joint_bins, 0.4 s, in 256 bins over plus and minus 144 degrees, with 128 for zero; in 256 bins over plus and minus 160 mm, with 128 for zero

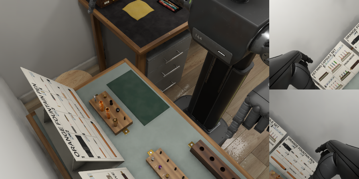R joints 155 19 -121 70 -57 81 -139, 517 -99 563, 0 0 -100, 100 0 0, 61, tips 13 -11 103, 13 89 104, 5 37 62, -9 33 56, -18 32 50. L joints -12 137 39 81 121 -73 15, 506 316 540, 7 7 -100, -99 9 -6, 61, tips 13 11 103, 13 -89 104, 5 -37 62, -9 -33 56, -18 -33 50. Torso joints 740. Base. Camera 791 344 917, -37 -45 -81, -78 63 0

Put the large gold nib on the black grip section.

128 128 128 128 128 128 128 192 128 128 128 128 128 128 128 128 128 128 128 128 128 128 128 134 107 119 152 115 146 114 191 128 128 128 128 128 128 128 128 128 128 128 128 128 128 128 127 128 128 128
